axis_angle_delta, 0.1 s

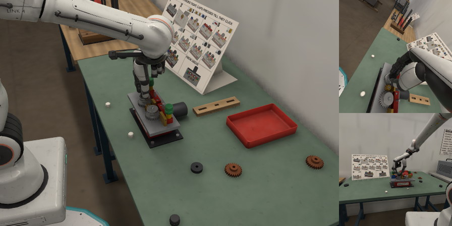R 470 207 127, -2 0 -100, 3 100 -1, 17, tips 19 44 177, 34 81 178, 10 84 178, -14 58 83, -30 58 75. Base. Camera 358 -676 755, 17 75 -64, 98 -22 0

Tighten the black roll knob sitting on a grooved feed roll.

position: 0.0 0.0 0.1; rotation: 0.01 -0.07 -1.00 19.5; gripper: 0.3; thumb: 0.5 1.0 -0.2; index: -0.1 -0.3 -0.1; middle: -0.1 -0.4 -0.1; ring: -0.1 0.1 -0.2; little: 0.0 0.1 -0.2
base: 0.0 0.0 0.1
